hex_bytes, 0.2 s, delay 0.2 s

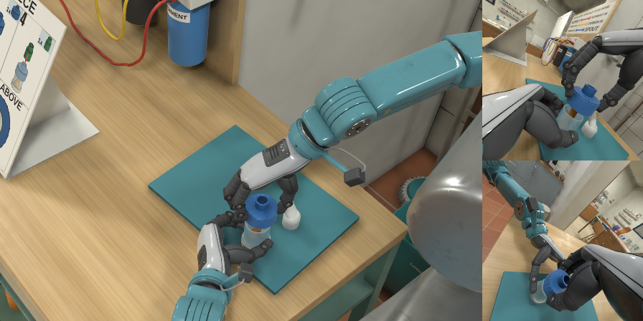R 100 891 698, 0 100 0, -99 0 -17, 44, tips 14 15 124, 21 73 125, 4 74 125. L 96 955 699, 74 34 58, 61 0 -79, 37, tips 16 -19 124, 22 -70 125, 4 -72 125. Base. Camera 993, 6 74 67, 100 -8 0

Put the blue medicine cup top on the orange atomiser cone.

80980A822800800800B34800800800800800800800800800800800800800800800C32800800800800800800800800800800800800
